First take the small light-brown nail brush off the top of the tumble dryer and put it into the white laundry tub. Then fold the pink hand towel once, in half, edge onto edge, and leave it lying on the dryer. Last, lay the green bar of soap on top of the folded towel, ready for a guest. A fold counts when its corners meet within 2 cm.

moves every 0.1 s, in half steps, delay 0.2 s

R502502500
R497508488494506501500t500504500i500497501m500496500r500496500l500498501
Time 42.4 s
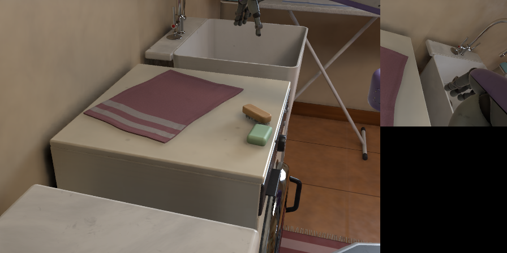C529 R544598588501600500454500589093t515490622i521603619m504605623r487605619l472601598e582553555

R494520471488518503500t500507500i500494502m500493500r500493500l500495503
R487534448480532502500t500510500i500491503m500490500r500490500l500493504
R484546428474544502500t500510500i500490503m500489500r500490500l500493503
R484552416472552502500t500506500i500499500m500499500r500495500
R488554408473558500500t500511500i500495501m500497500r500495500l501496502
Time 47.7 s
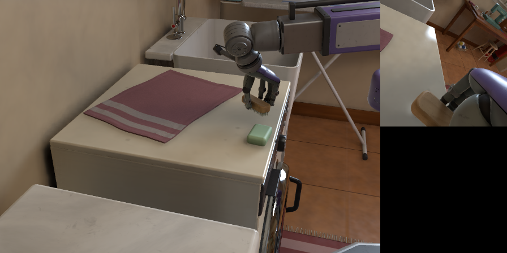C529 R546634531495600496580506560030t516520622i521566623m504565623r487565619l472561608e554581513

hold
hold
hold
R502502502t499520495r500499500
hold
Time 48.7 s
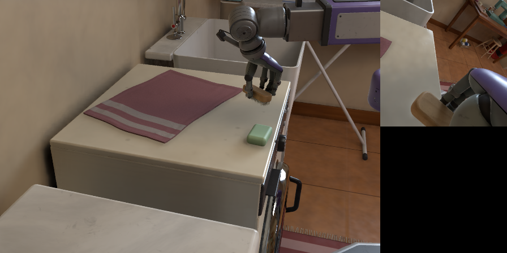C529 R546627531491599494579511560031t515520622i521566623m504565623r487565619l472561608e556575514

hold
R499502504498498500500
R489502523494494501500
R473504547488490503500
R460504572483484506500
R452504592479480509500
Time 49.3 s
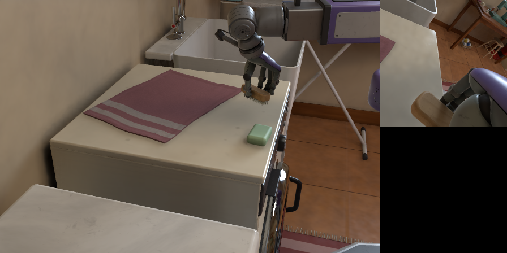C529 R545628534491599491578513562031t515520622i521566623m504565623r487565619l472561608e556575516

R453502606479476509500
R455500614482476510500
R463498614486476511500
R470498615488476513500
R476498618490476512500
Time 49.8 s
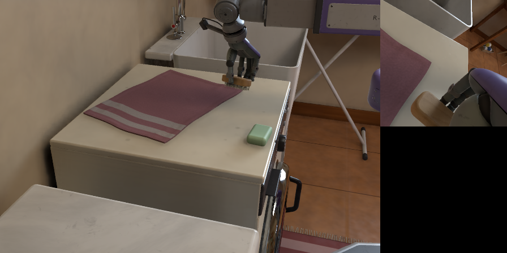C529 R533628557489595472565528571031t515520622i521566623m504565623r487565619l472561608e549573540

R483496620492478512500
R491496621495478513500
R497496619497478513500
R503496618498478511500
R507496619498480511500
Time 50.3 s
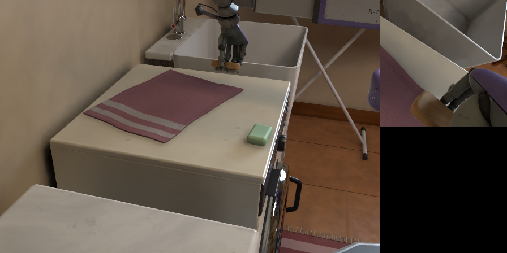C529 R528627586486591461546540579031t515520622i521566623m504565623r487565619l472561608e548571567

R513496618500480510500
R519498617502480510500
R525498615504480509500
R529498614506482509500
R535498613506482507500
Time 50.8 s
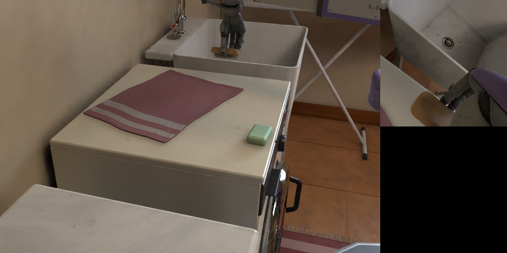C529 R530626615486589457528545585031t515520622i521566623m504565623r487565619l472561608e552570594

R538500610506482507500
R544504609508482507500
R548508608507482505500
R549518604509482504500
R550526600509480502500
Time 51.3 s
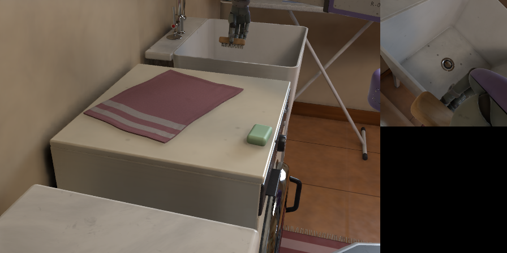C529 R539626643488590459511542590031t515520622i521566623m504565623r487565619l472561608e562570617

R553540595508476500500
R554552589506474499500
R549568577506474499500
R547580568503474497500
R542592554503472497500
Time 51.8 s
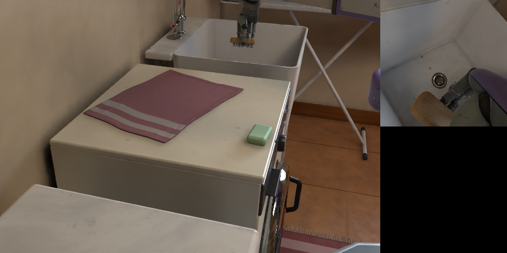C529 R551636667495592462493538592031t515520622i521566623m504565623r487565619l472561608e573577638

R536600541501472496500
R530608524501472496500i499489497m501492497l500498500
R525612513501474494500
R521614502499474494500
R517614492497476495500l501500500
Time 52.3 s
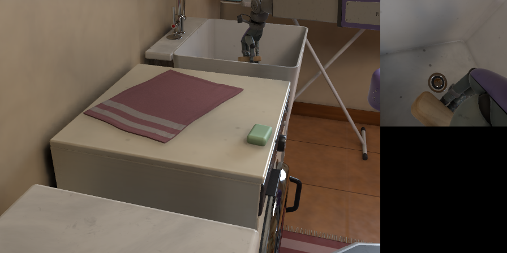C529 R560660678507592462472538588031t515520622i521566623m504565623r487565619l471561608e580597652

R515616484497476497500
R514612481497476497500
R513608477497478497500
R513598477497480497500
R513586477497484497500
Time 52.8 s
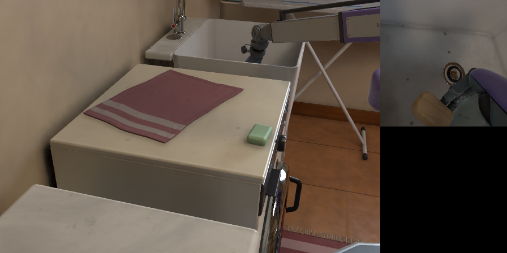C529 R564688675519591463456542579031t515520622i520566623m504565623r487565619l472561608e582622653

R512572479497486497500
R511554483498490498500
R508538488498492498500
R505520493
R502508498500498500500
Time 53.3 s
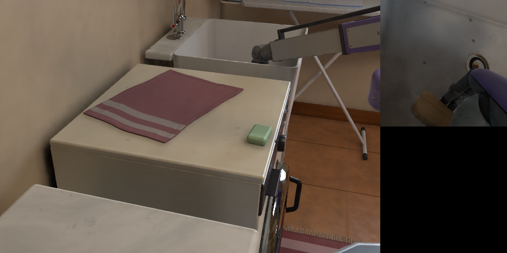C529 R567707671526589463447545572031t515520622i520566623m504565623r487565619l472561608e583640651

hold
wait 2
Ri500489498l499500500
hold
R502498498
hold
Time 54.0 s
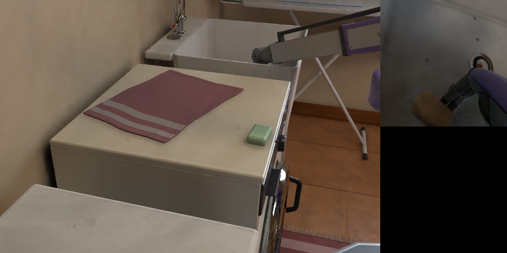C529 R568709670527589463446546571031t515520622i521566623m504565623r487565619l471561608e583642651

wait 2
Rt500511498i500494499m500496499r500499500
Rt501500500i499500500m499500500r500499500
Rt500499500i500501500m500501500r500501500l500501500
hold
Rt499500500i500501500m501501500r500502500l500502500
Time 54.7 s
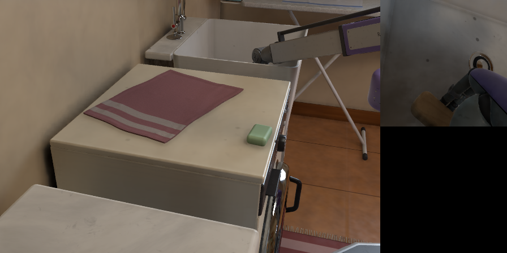C529 R568708670527589463447546571033t515518622i520567623m504566623r487565619l471561608e584642651

Rt500499500i500501500m500501500r500502500l500502500
Rt500496500i500505500m500505500r500505500l501505500
Rt500494500i500511500m500511500r500511500l501508500
Rt500493500i500512500m500513500r500512500l501513499
Rt500497500r500509500l500514498
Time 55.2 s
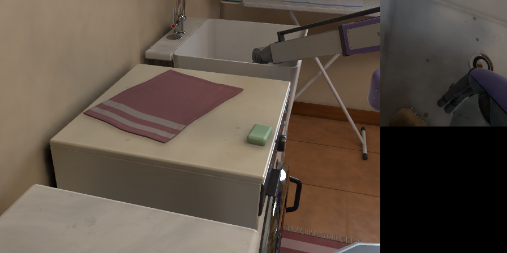C529 R568708670527589463447546571040t515515622i521571623m504570623r487570619l471566608e583642651

Rt499500500l501512498
Rt500502500
Rt500503500
hold
R497488503502500502500t500498500i500503500m500503500r500504500l500503499
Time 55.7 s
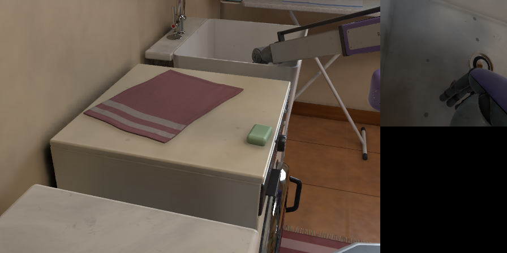C529 R568708670527589463447546571053t515513622i521581623m504582623r487581619l473583606e583642651

R492466510503498503500
R485438517506496507500
R481416525508494509500
R478398529510494510500
R477392527512494510500
R478390523512494510500
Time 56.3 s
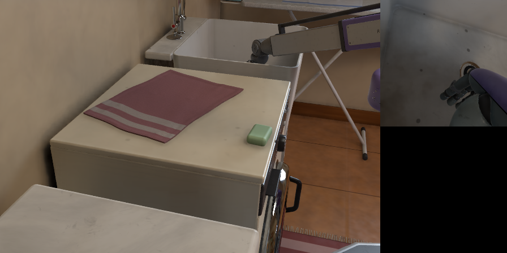C529 R565698673525591467443541571058t515511622i521584623m504584623r487585619l473586605e583633652

R478388519512492510500
R478388513510490510500
R476388503510490510500
R473388489510486510500
R470392474510484510500
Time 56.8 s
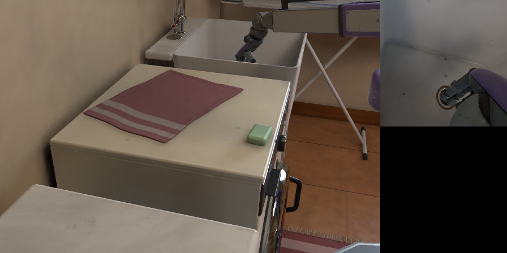C529 R558670680519596478436529571058t515511622i521584623m504584623r487585619l473586605e582609652

R468400458510480510500
R467408442508478510500
R464420426506474511500
R463434412506472509500
R465450403504470507500
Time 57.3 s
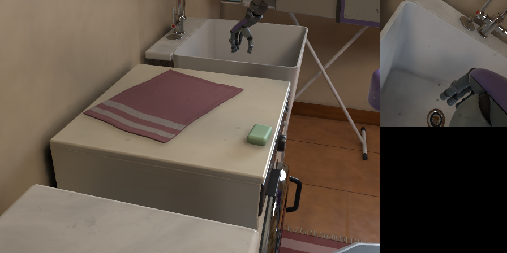C529 R550644673513599490424516563058t515511622i521584623m504584623r487585619l473586605e581588642

R465464397504470507500
R469476392502470508500
R472488387501470506500
R475494385499468504500
R479500384499468504500
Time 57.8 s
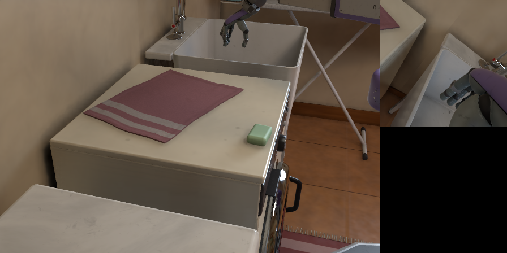C529 R541632649508600497410508542058t515511622i521584623m504584623r487585619l473586605e579579622

R483514383497470505500
R487508382497470505500
R493506383499470504500
R495506382499468504500
R498504386497470507500
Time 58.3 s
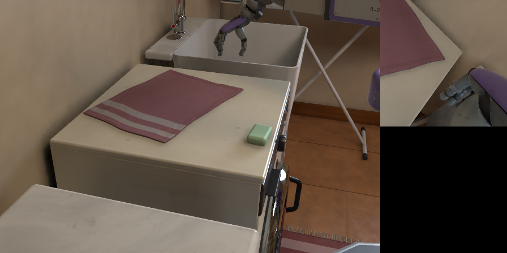C529 R535631620505600499402505517058t515511622i521584623m504584623r487585619l473586605e578579602

R501504393497472507500
R506504405499474504500
R507504417499478504500
R506502435499482504500
R506502452498486502500
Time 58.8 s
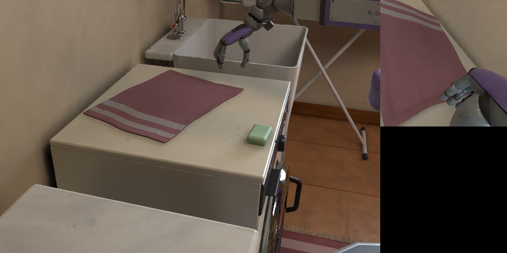C529 R534631593500600500400501492058t515511622i521584623m504584623r487585619l473586605e581580583

R505502468498492502500
hold
hold
hold
hold
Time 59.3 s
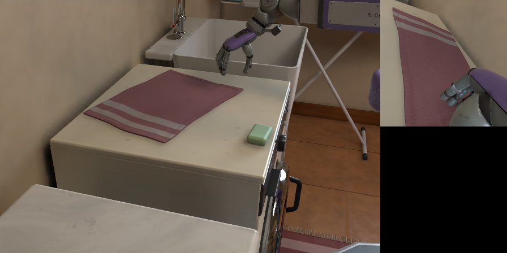C529 R535632582498600500402498482058t515511622i521584623m504584623r487585619l473586605e583581576

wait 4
R502522500
R502544500
R502556500
R502554500
R502544500
